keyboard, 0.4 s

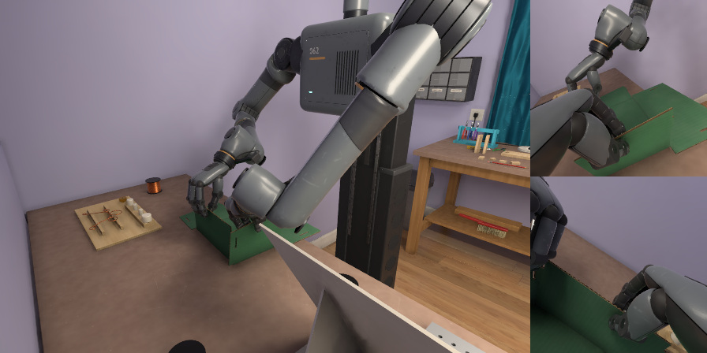R -164 353 722, -8 97 -24, -75 -22 -62, 0, tips 17 38 123, 24 53 124, 6 52 124, -13 51 119. L -32 344 632, 17 92 35, 59 19 -79, 0, tips 17 -35 123, 24 -49 124, 6 -50 122, -13 -50 121. Base. Camera 445, -1 34 94, 100 2 0

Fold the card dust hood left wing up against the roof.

R> d1 w1 L> w1
